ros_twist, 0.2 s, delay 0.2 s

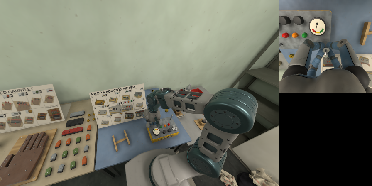R 341 -25 109, 3 0 -100, 69 72 2, 15, tips 0 -15 157, 17 0 157, 0 19 156, -16 0 157. Base. Camera 21 142 724, 71 -19 -68, -25 -97 0

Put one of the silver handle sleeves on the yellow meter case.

twist: {linear: {x: 0.003, y: 0.002, z: 0.065}, angular: {x: 0.00, y: 0.00, z: 0.00}}
gripper: {position: 0.028}
thumb: {thumb_x: 0.000, thumb_y: -0.034, thumb_z: 0.001}
index: {index_x: 0.030, index_y: 0.000, index_z: 0.002}
middle: {middle_x: 0.000, middle_y: 0.028, middle_z: 0.002}
ring: {ring_x: -0.033, ring_y: 0.000, ring_z: 0.002}
cmd_vel: {linear: {x: 0.000, y: 0.000}, angular: {z: 0.00}}
